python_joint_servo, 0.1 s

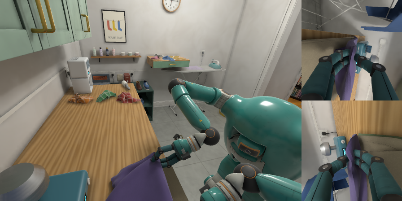R joints 132 45 -98 112 44 -94 -64, 622 -74 975, 85 -26 -45, -43 13 -89, 3, tips 0 -11 146, 12 10 147, -12 9 148. L joints 121 69 -90 116 -148 63 91, 670 140 980, 89 -8 -45, 45 -4 89, 4, tips 0 11 146, 12 -10 147, -12 -9 148. Torso joints 374. Base. Camera 818 254 1433, -40 -80 -44, -90 43 3
right.servo_j([2.310, 0.792, -1.706, 1.947, 0.767, -1.648, -1.119])
right.gripper.move(0.003)
right.move_thumb(0.000, -0.011, 0.146)
right.move_index(0.012, 0.010, 0.147)
right.move_middle(-0.012, 0.009, 0.148)
left.servo_j([2.107, 1.205, -1.572, 2.024, -2.575, 1.106, 1.595])
left.gripper.move(0.004)
left.move_thumb(0.000, 0.011, 0.146)
left.move_index(0.012, -0.010, 0.147)
left.move_middle(-0.012, -0.009, 0.148)
torso.move(0.374)
base.move(0.000, 0.000, 0.000)

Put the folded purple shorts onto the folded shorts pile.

right.servo_j([2.294, 0.763, -1.717, 1.991, 0.751, -1.709, -1.061])
right.gripper.move(0.000)
right.move_thumb(0.000, 0.019, 0.128)
right.move_index(0.012, -0.015, 0.134)
right.move_middle(-0.012, -0.018, 0.134)
left.servo_j([2.067, 1.225, -1.572, 2.099, -2.640, 1.148, 1.644])
left.gripper.move(0.000)
left.move_thumb(0.000, -0.018, 0.129)
left.move_index(0.012, 0.012, 0.136)
left.move_middle(-0.012, 0.017, 0.134)
